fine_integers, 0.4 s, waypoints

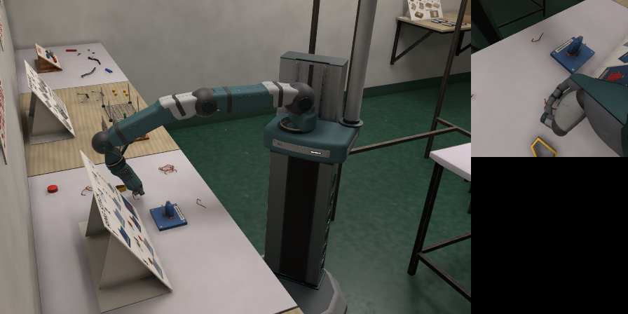R 418 -470 28, -52 -28 -81, 29 83 -47, 0, tips 18 39 106, 19 52 108, 7 45 63. Base. Camera 1541 435 916, -80 -37 -47, -42 91 2
41766,-47048,2823,-5646,-25476,5536,0,1824,3864,10579,1946,5234,10753,667,4493,6254,0,0,0

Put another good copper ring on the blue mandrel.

41787,-47006,2687,-5322,-25650,5525,0,1899,4187,10375,2012,4928,10631,665,4469,6314,1,0,0
